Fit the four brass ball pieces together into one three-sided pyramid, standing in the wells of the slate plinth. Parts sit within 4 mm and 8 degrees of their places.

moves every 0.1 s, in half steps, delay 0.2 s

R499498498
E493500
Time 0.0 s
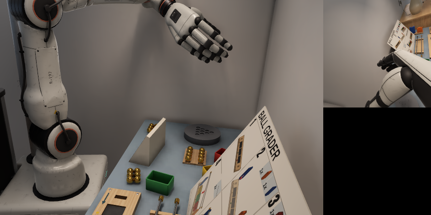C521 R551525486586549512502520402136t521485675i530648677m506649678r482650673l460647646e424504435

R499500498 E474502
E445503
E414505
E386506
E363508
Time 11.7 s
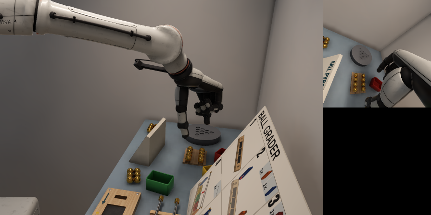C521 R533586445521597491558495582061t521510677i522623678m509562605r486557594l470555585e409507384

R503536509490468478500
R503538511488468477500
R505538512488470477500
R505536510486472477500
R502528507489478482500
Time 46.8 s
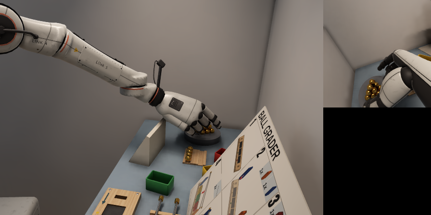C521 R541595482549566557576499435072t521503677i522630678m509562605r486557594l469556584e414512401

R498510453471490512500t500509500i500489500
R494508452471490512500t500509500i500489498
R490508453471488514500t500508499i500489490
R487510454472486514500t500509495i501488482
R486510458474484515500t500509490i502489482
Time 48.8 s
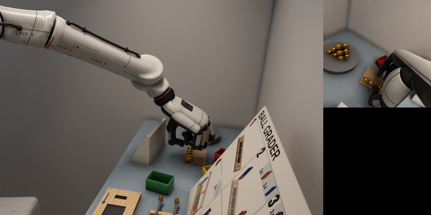C521 R529608450503599512598499481013t525541654i525589655m509562603r486557592l470556583e411509391

R499526497t500499500
R501532498
R501530498
R499520497
R499510497
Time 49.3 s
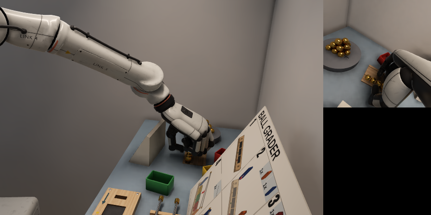C521 R529615450503599512598500481015t524540654i524592656m509562605r486557594l469556585e414510393

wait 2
Ri500501501
Rt500506500i500496501
hold
R496502499t500501500i500496500
Rt500499499i501495500
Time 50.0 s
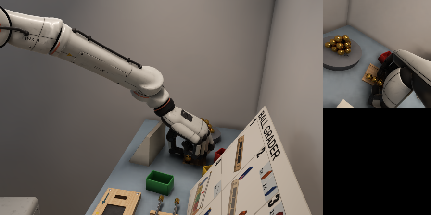C521 R529616450503599513598499481012t524542655i525590656m509562605r486557594l469556585e414510393

hold
Rt500499500i500496501
Ri500496501
Ri500496501
Ri500495500
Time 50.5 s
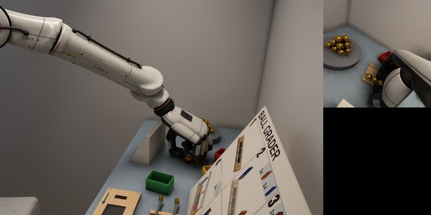C521 R529616450504599513598499481010t524541654i525584656m509561605r486557594l469556585e414510393

Ri500495500
Rt500503500i500499500
Rt501507498i501496498m500500498r500500498l501500498
Rt501511497i501493496m500500495r500500496l501501496
Rt501512496i501492496r500500496
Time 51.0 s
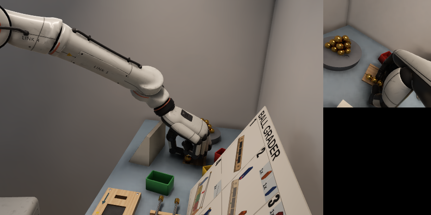C521 R529616450503599513598499480007t524542655i526581656m509561604r486557594l470556584e414510393

Rt501511496i501493497m500500495r500500496l501501496
Rt501512496i501495499m500500496r500500496l501501497
Rm500500496r500500496l501501497
Rm500500496r500501496l500501497
Rm500500496r500501496l500500497
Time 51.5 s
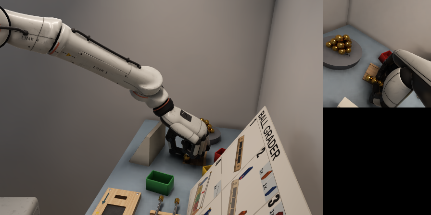C521 R528616451503599512598499481003t524545654i527576654m509562597r486557587l470557579e414510393

R503500499m500500496r500501496l500501497
R503496499m500501496r499501496l500501497
R503488497
R501480496t502511495m500502498r499502498l500501498
R501466496
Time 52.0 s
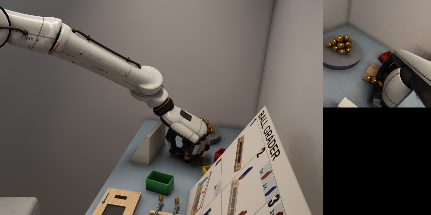C521 R528615451503599512598499481003t524545655i527576655m509563590r486558581l469559573e414510393

R499454497t502512496i501491497m500501499r500502499
R500448500
R498456499
R498472499
R499486497
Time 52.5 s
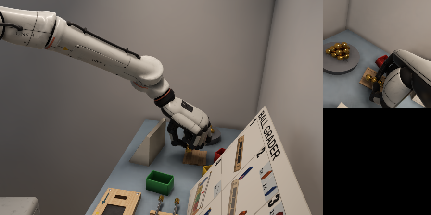C521 R529605450503599512598499480002t524548655i526578657m509564589r486560580l469560572e411509391

hold
hold
hold
R500480500504504501500
R500462500510508503500
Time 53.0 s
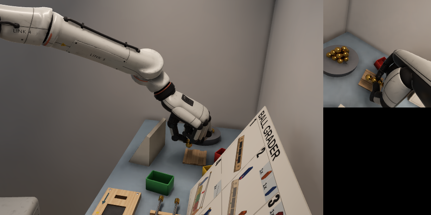C521 R529603450503599513598500480002t524548655i526578657m509564589r486560580l469560572e410509391

R502438501518518503500
R503430503525528508500
R505448506528532511500
R505476504528532511500
R503492503528532511500
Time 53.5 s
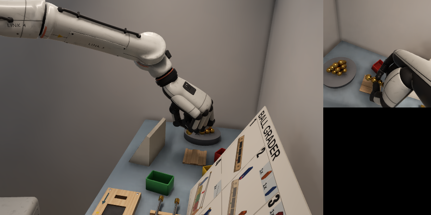C521 R530590453502595532591512460002t524548655i526578657m509564589r486560580l469560572e409508389

R503492505528530511500
R503494505527532513500
R503494505526532512500
R502494507526532512500
R502492507527530515500
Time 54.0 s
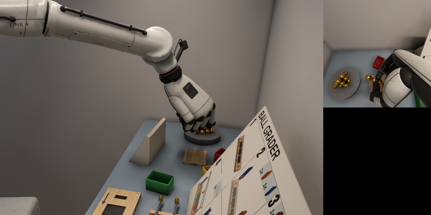C521 R531588456504585552575532442001t524548655i526578657m509564589r486560580l469560572e410508389

R502492507527530515500
R500494506525532514500
R500494506524532516500
R502494507524532516500
R501494509524532516500
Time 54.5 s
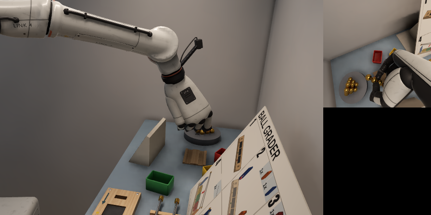C521 R532587459512571569550556434001t524548655i526578658m509564589r486560580l469560572e412509389

R499494510526532519500
R500492508526530519500
R501492509524530518500
R501492509523530520500
R499494510523530520500
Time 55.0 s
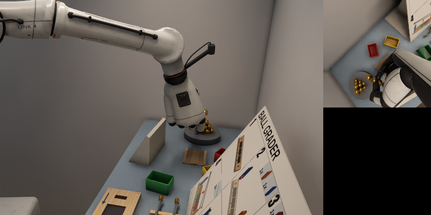C521 R534585463524557579518577439001t524548655i526578658m509564589r486560580l469560572e415510389

R499494510523530520500
R498492512523530522500
R501492511523530522500
R501492511523530522500
R501492511523528522500
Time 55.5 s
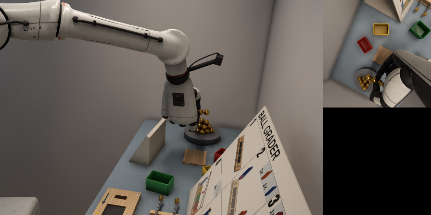C521 R535583467538546581485589457001t524548655i526578658m509564589r486560580l469560572e417511389

R500492513522528524500
R500492513524528524500
R500490513524528524500
R500490513521526526500
R500490513521526527500
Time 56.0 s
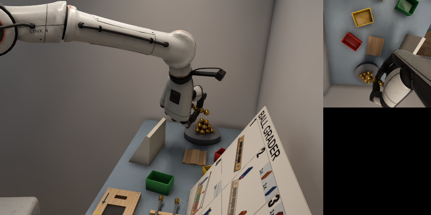C521 R536581470550539577456588484001t524548655i526578658m509564589r486560580l469560572e420512390

R502490513521526527500
R502488513521526527500
R502488513521524527500
R500490513521524527500t501509496i502490494
R502488513523524528500
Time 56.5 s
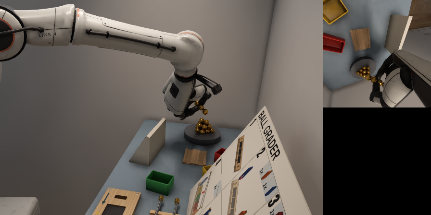C521 R538579475559541570432571517001t524548655i526578658m509564589r486560580l469560572e424514390

R502486513522522530500
R505488512520522529500
R505490512520522531500
R502492513521520532500
R504506514521520532500
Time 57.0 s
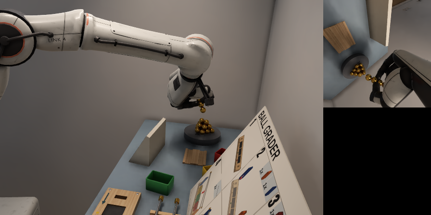C521 R539577479561546564421543544002t524548655i526578657m509564589r486560580l469560572e429516391

R504532514521518534500
R505558512521516534500
R505572510520516531500
R505570510518516531500
R502552507514512523500
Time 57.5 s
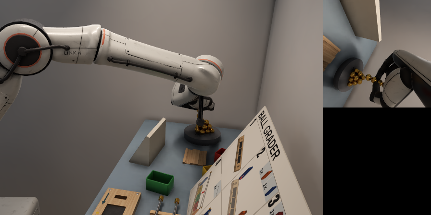C521 R541588482556554563421511561002t524548655i526578657m509564589r486560580l469560572e437522392

R499528502508508513500
R498508499505504504500
hold
hold
hold
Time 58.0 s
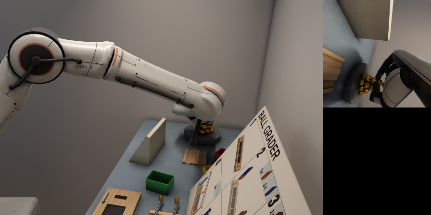C521 R541597484554556563425496566002t524548655i526578657m509564589r486560580l469560572e440525393

R498506499498500499500
R499514502497502501500
R499516502
R499512502499500502500
R500510500
R502510501
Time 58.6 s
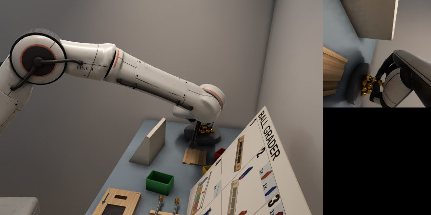C521 R541600484554557562426497567002t524548655i526578657m509564589r486560580l469560572e441526393

R500506500
R498502499t501508497i501493496
Rt500503499i500497499
R499498497t500499500i500501500
Rt500499500i500501500
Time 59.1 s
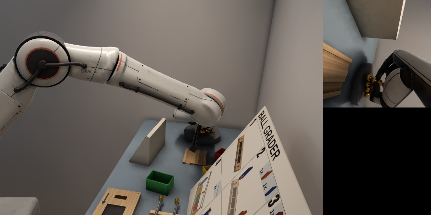C521 R542602485553557562426496567002t524548655i526578657m509564589r486560580l469560572e442527394

Rt500498499i500502499
Rt500498499i500502499
Rt500495500i499507500m500499503r500499502l500499502
Rt500491500i498513500m500499508r500496504
Rt500494500m500497510r500498508l501497507
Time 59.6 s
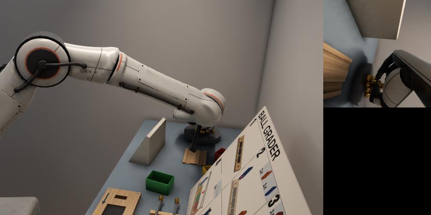C521 R542602485553557562426496567006t524545654i526581657m509564589r486560580l469560572e442527394

Rt500498500m500499510r500499506l502496506
Rt500502500m499500508r500500504l501498507
Rr500500503l500499505
Rm500500503r500500503l500501504
Rr500500503l501500503
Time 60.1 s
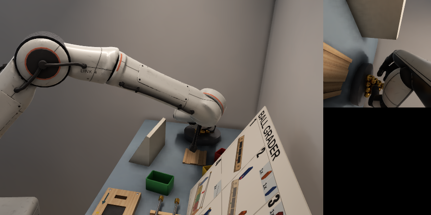C521 R542602485553557562426497567017t524540654i524594657m509562604r486557589l469555582e442527394

Rm500500501r500500503
Rr500500503
hold
R498496499
R498486499
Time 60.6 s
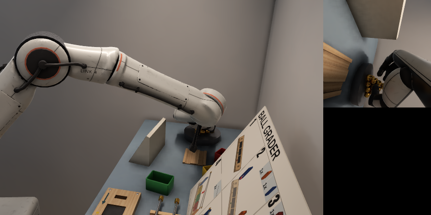C521 R542602485553557562426496567016t524540654i524594657m509562605r486557594l470555585e442527394

R499472497t500497500i500502499
R495446496t499491502i499508501
R488428492t496487511i497513511
R471424480498500499500t497486517i498516521
R453430469499500497500t499490517i499510517
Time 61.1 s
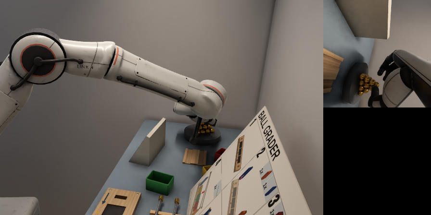C521 R540590484554557562426497567033t521529662i522606665m509562605r486557594l470555585e439524393

R437436459499500497500t502495510
R428446456498500499500t501499505i500500502
R430454457496500499500t502500501
R435458459t501498500
R455470471t499498500
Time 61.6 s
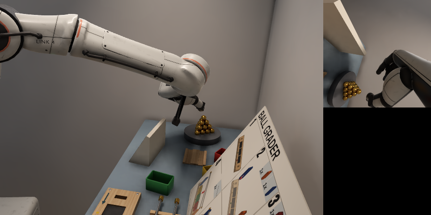C521 R523575473556556561426500568044t523522676i521613678m509562605r486557594l470555585e420511385

R474486483497498501500
R490496493
hold
hold
hold
